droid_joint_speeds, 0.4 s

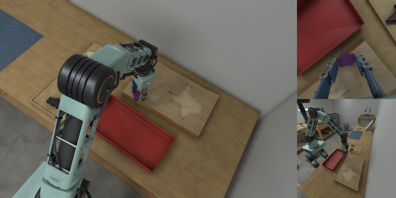R joints -13 32 -8 99 6 50 27, 531 63 104, 0 0 -100, 41 91 0, 47. Torso joints 380. Base. Camera 54 -160 1015, 46 16 -87, 53 -84 12

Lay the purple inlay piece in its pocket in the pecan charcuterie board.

[0.30, 0.28, -0.17, -0.47, 0.17, 0.21, 0.19, 0.72, 0.000, 0.000, 0.000, 0.000]
